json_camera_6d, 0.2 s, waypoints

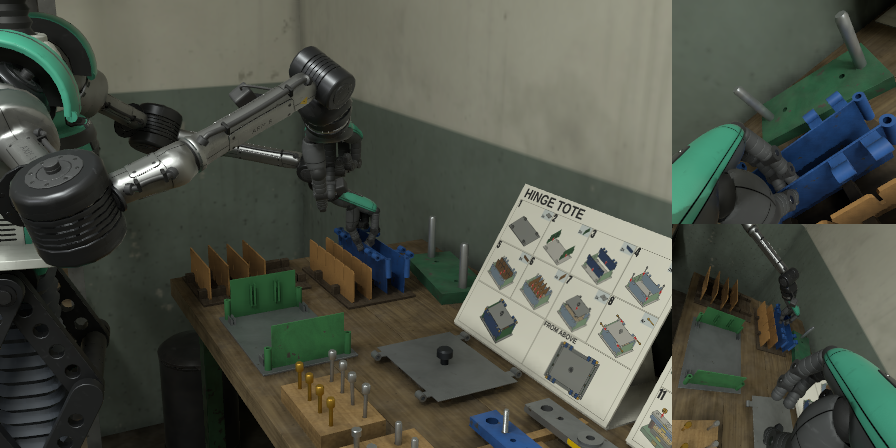R -18 -40 1142, 4 91 42, 6 -42 91, 25, tips 15 27 124, 24 67 125, 6 67 126, -10 41 66, -21 39 59. L 59 46 1768, 4 95 32, -91 17 -38, 0, tips 15 -41 124, 23 -53 125, 7 -53 126, -10 -40 60, -21 -40 54. Base. Camera 664, 0 -95 -31
{"right": {"position": [-0.018, -0.040, 1.142], "rotation": [-0.998, 0.012, 0.067, 0.056, -0.417, 0.907], "gripper": 0.025, "thumb": [0.015, 0.027, 0.124], "index": [0.024, 0.067, 0.125], "middle": [0.006, 0.067, 0.126], "ring": [-0.010, 0.041, 0.066], "little": [-0.021, 0.039, 0.059]}, "left": {"position": [0.059, 0.046, 1.768], "rotation": [0.415, 0.276, -0.867, -0.909, 0.173, -0.380], "gripper": 0.000, "thumb": [0.015, -0.041, 0.124], "index": [0.023, -0.053, 0.125], "middle": [0.007, -0.053, 0.126], "ring": [-0.010, -0.040, 0.060], "little": [-0.021, -0.040, 0.054]}, "base": [0.000, 0.000, 0.000]}

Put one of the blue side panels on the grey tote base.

{"right": {"position": [-0.020, -0.040, 1.141], "rotation": [-0.998, 0.014, 0.068, 0.056, -0.418, 0.907], "gripper": 0.025, "thumb": [0.015, 0.026, 0.124], "index": [0.024, 0.067, 0.125], "middle": [0.006, 0.067, 0.126], "ring": [-0.010, 0.041, 0.065], "little": [-0.021, 0.039, 0.059]}, "left": {"position": [0.058, -0.002, 1.751], "rotation": [0.415, 0.275, -0.868, -0.909, 0.177, -0.378], "gripper": 0.000, "thumb": [0.017, -0.057, 0.117], "index": [0.021, -0.043, 0.122], "middle": [0.006, -0.044, 0.121], "ring": [-0.010, -0.040, 0.059], "little": [-0.021, -0.040, 0.053]}, "base": [0.000, 0.000, 0.000]}
